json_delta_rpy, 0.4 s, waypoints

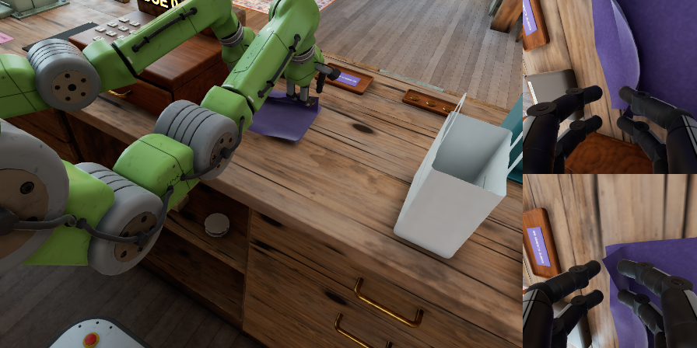R 769 -204 956, 51 -5 -86, -86 7 -51, 16, tips 18 -17 147, 18 16 146, -18 16 147, -18 -16 146. L 763 -52 955, 55 -12 -82, -80 19 -57, 16, tips 19 16 146, 18 -16 146, -18 -16 146, -18 16 146. Camera 51 -458 1414, 63 32 -71, 51 -86 7

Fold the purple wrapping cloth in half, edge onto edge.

{"right": {"position": {"x": 16.5, "y": -0.7, "z": 17.0}, "rotation": {"roll": -0.3, "pitch": -2.2, "yaw": 0.0}, "grip": 0.23, "thumb": {"thumb_x": 0.0, "thumb_y": -5.1, "thumb_z": 0.0}, "index": {"index_x": 0.0, "index_y": 6.5, "index_z": 0.0}, "middle": {"middle_x": 0.0, "middle_y": 6.7, "middle_z": 0.1}, "ring": {"ring_x": 0.0, "ring_y": -7.0, "ring_z": 0.1}}, "left": {"position": {"x": 16.2, "y": -0.6, "z": 17.1}, "rotation": {"roll": -0.6, "pitch": -2.0, "yaw": 0.0}, "grip": 0.25, "thumb": {"thumb_x": 0.0, "thumb_y": 7.9, "thumb_z": 0.0}, "index": {"index_x": 0.0, "index_y": -7.0, "index_z": 0.0}, "middle": {"middle_x": 0.0, "middle_y": -7.1, "middle_z": 0.1}, "ring": {"ring_x": 0.0, "ring_y": 7.1, "ring_z": 0.0}}}
